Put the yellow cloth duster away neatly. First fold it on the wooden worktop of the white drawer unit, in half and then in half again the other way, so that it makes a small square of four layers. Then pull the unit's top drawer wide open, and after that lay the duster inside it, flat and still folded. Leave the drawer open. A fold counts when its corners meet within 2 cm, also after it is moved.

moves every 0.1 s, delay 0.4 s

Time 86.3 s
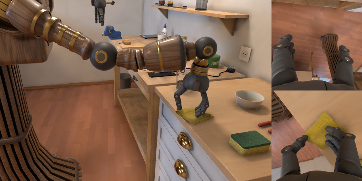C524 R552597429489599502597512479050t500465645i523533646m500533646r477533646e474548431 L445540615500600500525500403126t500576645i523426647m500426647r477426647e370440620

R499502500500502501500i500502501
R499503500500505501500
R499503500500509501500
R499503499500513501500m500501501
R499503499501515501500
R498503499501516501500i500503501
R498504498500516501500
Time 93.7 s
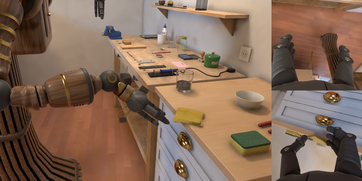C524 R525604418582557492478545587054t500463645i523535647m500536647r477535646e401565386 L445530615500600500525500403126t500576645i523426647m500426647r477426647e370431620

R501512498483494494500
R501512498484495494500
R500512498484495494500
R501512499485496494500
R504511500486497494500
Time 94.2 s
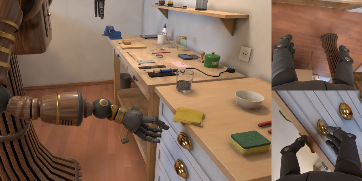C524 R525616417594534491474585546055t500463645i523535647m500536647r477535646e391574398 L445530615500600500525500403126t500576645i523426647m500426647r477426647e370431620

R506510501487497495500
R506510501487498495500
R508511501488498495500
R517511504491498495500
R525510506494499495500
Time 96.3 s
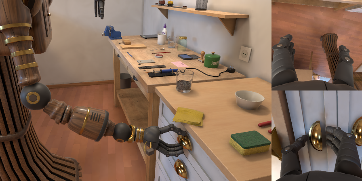C524 R546629421599509490491600501047t500467645i523532647m500532647r477532647e413583422 L445530615500600500525500403126t500576645i523426647m500426647r477426647e370431620

Rt500516496i500488497m500490498r500490498
Rt500517496m500489497r500490498
Rt500517495r500490498
Rm500491497r500491498
Rr500490497
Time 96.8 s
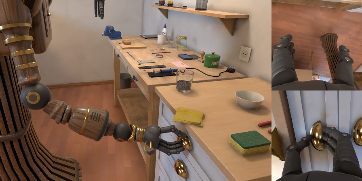C524 R546629421599509490491600501022t500480646i523522646m500519646r477517645e413583422 L445530615500600500525500403126t500576645i523426647m500426647r477426647e370431620

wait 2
R496502499
R492502498
R484502496
R474502493
R462502490
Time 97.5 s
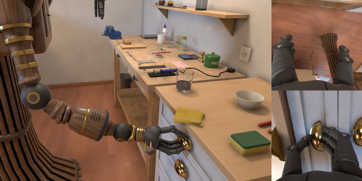C524 R546629421599509490491600501020t500480646i523521646m500518646r477508644e413583422 L445531615500600500525500403126t500576645i523426647m500426647r477426647e370431620

R452501487
R449501487500499500500
R453501488
R458501489
R463501490
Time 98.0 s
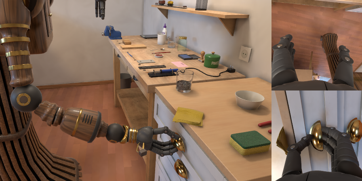C524 R536629419599509490491600501021t500479647i523521646m500517646r477508644e405583418 L446531616499600500525500403126t500576645i523426647m500426647r477426647e370431620

R470501492
R479501494
R488501496
hold
hold
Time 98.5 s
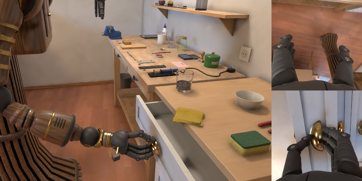C524 R514629413599509491491600501020t500479647i523521646m500517646r477508644e385579408 L446531615500600500525500403126t500576645i523426647m500426647r477426647e370431620

hold
Rt500499499i500509500m500508500r500506499
Rt500488499
Rt500489498i500509500
Rt500490498i500510500m500508500r500506499
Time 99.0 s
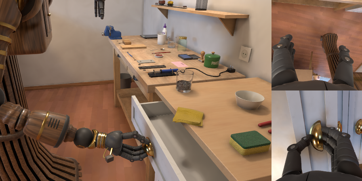C524 R510629412599508491492600501020t500480647i523521646m500517645r477508644e381577406 L445531615500600500525500403126t500576645i523426647m500426647r477426647e370431620

Rt500487498i500509500m500510500r500508500
Rt500492499i500506500m500511500r500511502
Rt500496500m500508501r500513503
Rt500501500r500513503
Rr500513502
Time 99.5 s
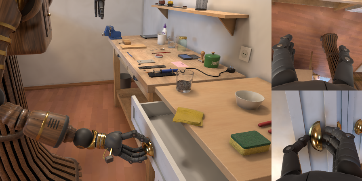C524 R510629412599509491491600501040t500469645i523532646m500526646r477515642e381577406 L445530615500600500525500403126t500576645i523426647m500426647r477426647e370431620

hold
hold
R497500499t500499500i500499500r500502500
R493500499
R488498500501500501500
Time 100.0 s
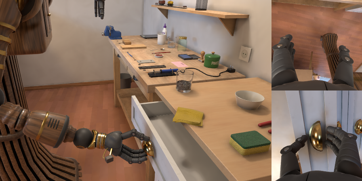C524 R510629412599509491491600501054t500464645i523536646m500536647r477532646e381577406 L445530615500600500525500403126t500576645i523426647m500426647r477426647e370431620

R485495502502500503500t500499500
R486490508503501505500
R489485515504501507500
R492484518505501508500
R494484519506501508500
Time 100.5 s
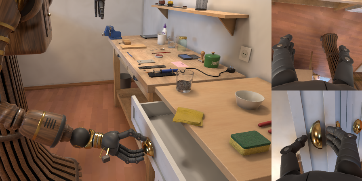C524 R506629412599510491490599502055t500464645i523536646m500536647r477536646e378576405 L445530615500600500525500403126t500576645i523426647m500426647r477426647e370431620

R496484518505501508500
R496485517506501508500
R497486517508502509500
R497486516509503509500
R498486516510503510500
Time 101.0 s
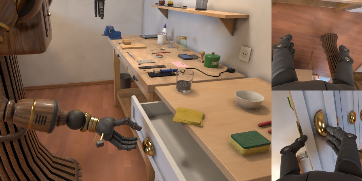C524 R501621420596525491476597511055t500463645i523535646m500536647r477536646e370572402 L445530615500600500525500403126t500576645i523426647m500426647r477426647e370431620

R498485517512505511500
R499482520517509514500
R500480523521512517500
R502480524523514519500
R504480524523517521500
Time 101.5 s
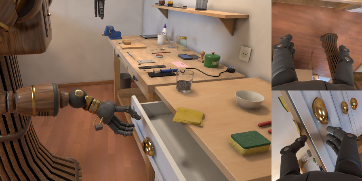C524 R499613430590543491461588528055t500463645i523535646m500536647r477536646e369572401 L445530615500600500525500403126t500576645i523426647m500426647r477426647e370431620

R506480523523519523500
R513484519521519523500
R522488515518518524500
R529492511515516524500
R533495508511515523500
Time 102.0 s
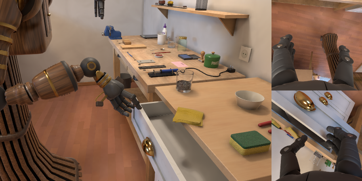C524 R499603442567574494450551570055t500463645i523535646m500536647r477536646e383578407 L445530615500600500525500403126t500576645i523426647m500426647r477426647e370431620

R533499507507514522500
R530502507504512520500
R521508506502509515500
R513515504500506509500
R506522501499503504500
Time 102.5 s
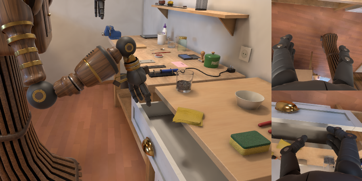C524 R513599450528596503463508593055t500463645i523535646m500536647r477536646e420580419 L445530615500600500525500403126t500576645i523426647m500426647r477426647e370431620

R501526499
R499527499
R499526500
R500519500
R500512500
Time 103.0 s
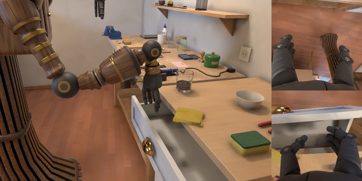C524 R521607452508600502474500597055t500463645i523535646m500536647r477536646e438575431 L445531615500600500525500403126t500576645i523426647m500426647r477426647e370431620

R499507499
hold
Ri500501501
hold
Rt500503500i500497500m500497500r500497500
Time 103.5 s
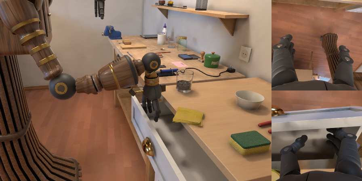C524 R521617452508600502474500597055t500463645i523535646m500536647r477536646e434577432 L445531615500600500525500403126t500576645i523426647m500426647r477426647e370431620

R496500499500500500500t500505500i500495500m500495500r500495500
R493501499i500495500
R486501496t500505500i500495500m500495500r500495500
R479500493i500495500m500496500r500496500
R470500491t500502500i500498500m500499500r500499500
R463500490t500507498i500494499m500496499r500497499
R457501488t500512497i500491499m500494499r500494499
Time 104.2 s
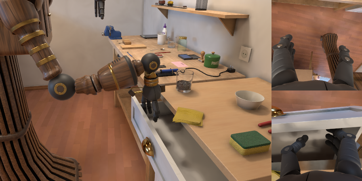C524 R520618452508600503475500597048t500467645i523533647m500532647r477532646e433578432 L445531615500600500525500403126t500576645i523426647m500426647r477426647e370431620

R454501487t500512497m500493499
R453500487i500491499
R454500486t500493502i500496500m500503501r500503501
R454500486i500496500
R454500487
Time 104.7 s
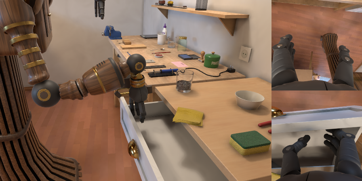C524 R505618448509600503476500597036t500473644i523533647m500527646r477527646e420581422 L445531615500600500525500403126t500576645i523426647m500426647r477426647e370431620

R454500487i500495499
R454500488i500494499
R453500488
R454500487i500493499
R456500487i500493499
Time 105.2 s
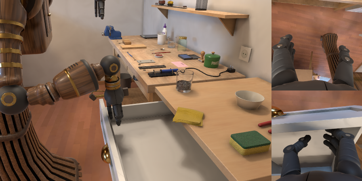C524 R480618442509600502476500597037t500473644i523531647m500527647r477527646e400577403 L445531615500600500525500403126t500576645i523426647m500426647r477426647e370431620

R459500489i500493499
R467500492i500493499
R477499495i500493499
R488499497
Ri500497499
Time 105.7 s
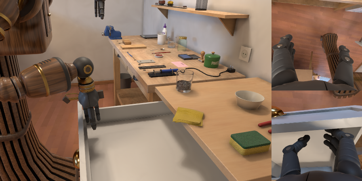C524 R457618435509600502476500597039t500471644i523530647m500528647r477528646e385559380 L445531615500600500525500403126t500576645i523426647m500426647r477426647e370431620

hold
Ri500498499
R500499500i500499500
R504498501500499499500
R510497502501499497500i500500501
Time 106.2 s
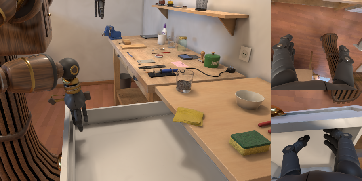C524 R447618433508600502475500597039t500471644i523525646m500528647r477528646e383545370 L445531615500600500525500403126t500576645i523426647m500426647r477426647e370431620

R520495505502500494500i500502500
R528493507502500491500i500503500
R534492506502498489500
R536491504501495487500
R538490499498491484500
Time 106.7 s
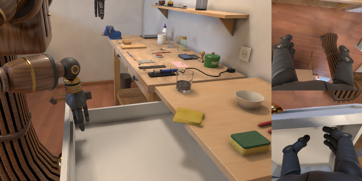C524 R449617433510599503474500597039t500471644i523525646m500528647r477528646e384546370 L445530615500600500525500403126t500576645i523426647m500426647r477426647e370431620

R539489495495488481500
R540489492491487480500
R541488490487486480500
R542489489483485480500
R543491487480484480500
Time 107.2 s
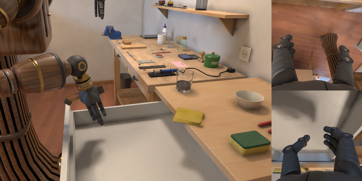C524 R468613435532595506467505594039t500471644i523527646m500528647r477528646e388550373 L445530615500600500525500403126t500576645i523426647m500426647r477426647e370431620

R545494485478481479500
R548497482475477479500
R549500479472475480500
R550501478471475479500
R548502480473478480500
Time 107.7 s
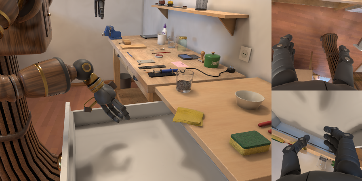C524 R492606430564577497451543576039t500471644i523528646m500528647r477528646e387557379 L445530615500600500525500403126t500576645i523426647m500426647r477426647e370431620

R544502484476483483500
R538500491483489488500
R532499498490494493500
R528498503496497496500
R524497505
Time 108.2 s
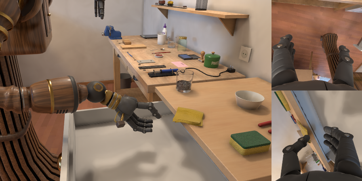C524 R520605419589546501455587519039t500471645i523528646m500528647r477528646e392562383 L445530615500600500525500403126t500576645i523426647m500426647r477426647e370431620

R517495505
R511492503
R505493501
R502493500
hold
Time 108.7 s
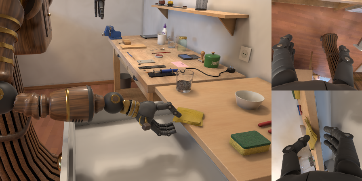C524 R538605418594534505466594498039t500471645i523528646m500528647r477528646e402570392 L445530615500600500525500403126t500576645i523426647m500426647r477426647e370431620

hold
hold
Rt500511501i500494501m500494501r500494501
Rt500519496m500487496
Rt500519495i500494501m500487496r500493501
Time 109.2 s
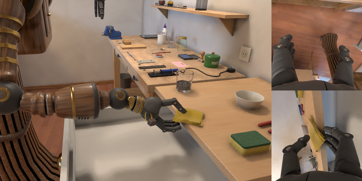C524 R541601419594534505466594499039t500471645i523528646m500528647r477528646e405570393 L445530615500600500525500403126t500576645i523426647m500426647r477426647e370431620

Rt500519494i500492500m500487496r500492500
Rt500517494i500492499m500488495r500491499
Rt500515495i500492499m500488495r500492499
Rt500515494m500488494
hold
Rm500488495
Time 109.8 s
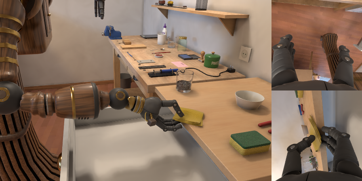C524 R541601419594534505466594499009t500489641i523521647m500515643r477521648e405570393 L445530615500600500525500403126t500576645i523426647m500426647r477426647e370431620

Rt500512494
Rm500488495
hold
R499499500
R498497500
R497495499500500499500
R493491499
R488490499500500498500
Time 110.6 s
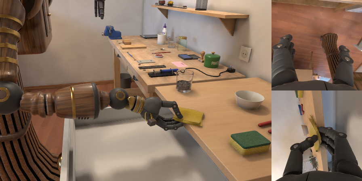C524 R541601419594534505466594499002t500495641i523514647m500515643r477514647e405570393 L445530615500600500525500403126t500576645i523426647m500426647r477426647e370431620

R481492500
R475494502
R470497503
R467500504500500501500
R467502505500500502500
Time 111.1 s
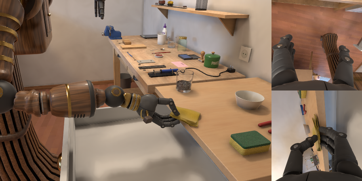C524 R537598419595532505468595499002t500495641i523515647m500515643r477514647e402568389 L445531615500600500525500403126t500576645i523426647m500426647r477426647e370431620

R469504505500500502500
R474510505499500504500
R480516506499500507500
R486522507500500510500
R490526508500500512500
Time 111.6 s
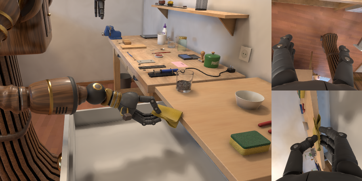C524 R520597421594534505466594499002t500495641i523515647m500515643r477514647e391560380 L445530615500600500525500403126t500576645i523426647m500426647r477426647e370431620

R492527507500500512500
R492526506500500511500
R490524504499500510500
R489522503499500509500
R489520501500500508500
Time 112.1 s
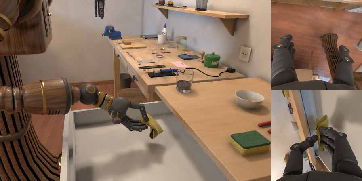C524 R510609424587549504451587498002t500495641i523515647m500515643r477515647e385561383 L445530615500600500525500403126t500576645i523426647m500426647r477426647e370431620

R489519499500500508500
R489517499500500507500
R491514499500500505500
R493512500500500504500
R494510500500500503500
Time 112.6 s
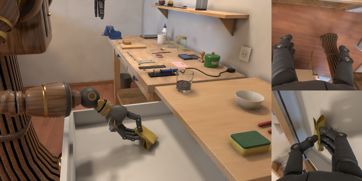C524 R505622426577564504436577497002t500495641i523515647m500515643r477515647e383567389 L445530615500600500525500403126t500576645i523426647m500426647r477426647e370431620

R496506500500500502500
R498504500500500502500
R499502500
hold
hold
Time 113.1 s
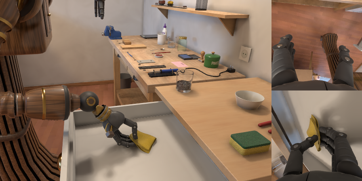C524 R500629426572570503430572497002t500495641i523515647m500515643r477515647e382568391 L445530615500600500525500403126t500576645i523426647m500426647r477426647e370431620

Rt500492503i500500499m500498502r500500499
Rt500484504
hold
Rt500485502m500500502
Rt500485501i500500501
Rt500485500
Rt500488500
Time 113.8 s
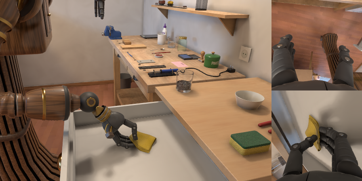C524 R500630426571571503429571497006t500491643i523515646m500514645r477515646e382569392 L445530615500600500525500403126t500576645i523426647m500426647r477426647e370431620

hold
hold
hold
hold
R496499499
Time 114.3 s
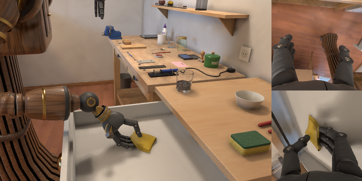C524 R500630426571571503429571497027t500470645i523515647m500515647r477515646e382569392 L445530615500600500525500403126t500576645i523426647m500426647r477426647e370431620

R491499499500500501500
R486500499
R483500499500500502500
R482499500500500502500
R482499500499500502500
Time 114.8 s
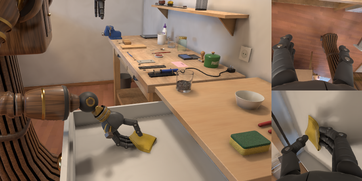C524 R499630426570571503429571497031t500466645i523515647m500515647r477515646e381568391 L445530615500600500525500403126t500576645i523426647m500426647r477426647e370431620

R482497499500500502500
R484495499500500502500
R490493499
R495492499
R497494500
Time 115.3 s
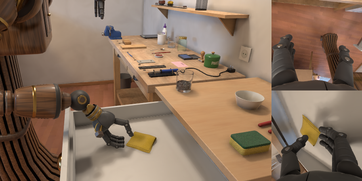C524 R489630425568573503427568497031t500466645i523515647m500515647r477515646e376564387 L445530615500600500525500403126t500576645i523426647m500426647r477426647e370431620

hold
hold
hold
R500494500500500501500i500516500m500516500r500517501
R501486499500500503500t500492500i500524500m500524500r500526501
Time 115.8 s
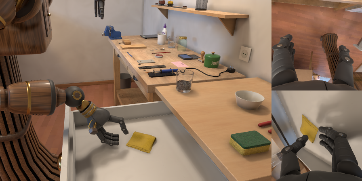C524 R485627425567574503426567497031t500466645i523515647m500515647r477515646e375558382 L445530615500600500525500403126t500576645i523426647m500426647r477426647e370431620

R502477499500500505500t500489500
R505469499501501507500i500517499m500518499r500517499
R511464499502503509500r500508499
R518461498503505509500
R523460497504507509500m500502500
R526461497505508510500i500501500
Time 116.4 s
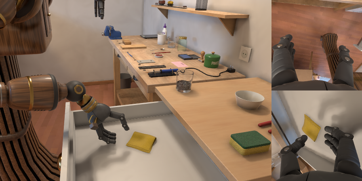C524 R485621425564577503423564497054t500461645i523533647m500533647r477535647e380553376 L445530615500600500525500403126t500576645i523426647m500426647r477426647e370431620

R526462497504508509500
R523465497503507508500
R517474498503505506500
R511484499502504504500
R505493500501502502500
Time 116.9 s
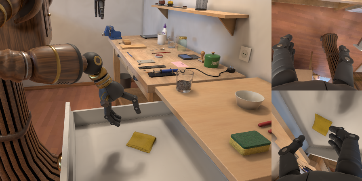C524 R495600424549587502413549509070t500456645i523542646m500543646r477543646e408529362 L445531615500600500525500403126t500576645i523426647m500426647r477426647e370431620

hold
R500499500
hold
hold
hold
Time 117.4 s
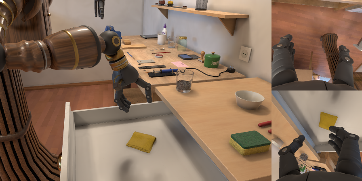C524 R503588423540591502410539519070t500455645i523542646m500543647r477543646e416531365 L445530615500600500525500403126t500576645i523426647m500426647r477426647e370431620

hold
hold
hold
hold
hold
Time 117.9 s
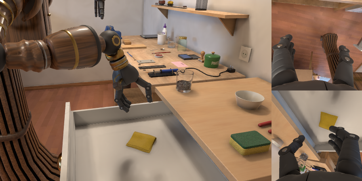C524 R503588423541591502410539519070t500455645i523542646m500543647r477543646e416531365 L445530615500600500525500403126t500576645i523426647m500426647r477426647e370431620

hold
hold
hold
hold
hold
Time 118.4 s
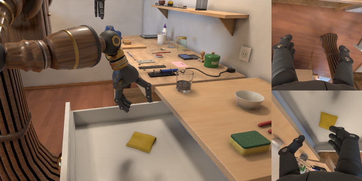C524 R503588423541591502410539519070t500455645i523542646m500543647r477543646e416531365 L445530615500600500525500403126t500576645i523426647m500426647r477426647e370431620

done
